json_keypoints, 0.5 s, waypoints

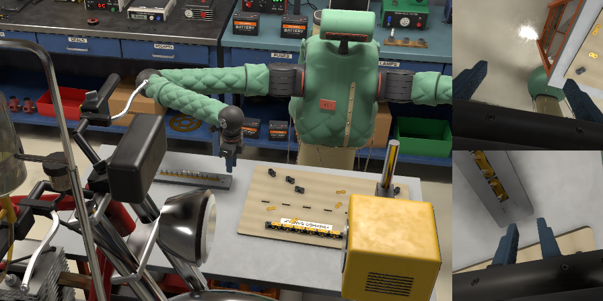R 571 -393 70, 0 0 -100, -96 28 0, 28. L 647 426 279, 0 0 -100, 0 -100 0, 110. Base. Camera 2142 -201 1342, -79 -11 -60, -12 99 -1
{"right": {"points": [571.3, -392.2, 189.6, 594.3, -399.3, 69.6, 548.4, -386.1, 69.5]}, "left": {"points": [647.2, 426.0, 398.8, 647.0, 360.9, 278.9, 647.0, 490.9, 278.8]}, "base": [0.0, 0.0, 0.000]}

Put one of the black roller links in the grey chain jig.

{"right": {"points": [532.8, -266.5, 181.9, 548.3, -284.9, 62.0, 517.3, -248.7, 61.9]}, "left": {"points": [647.1, 426.6, 398.8, 646.8, 361.3, 279.0, 646.8, 491.3, 278.7]}}
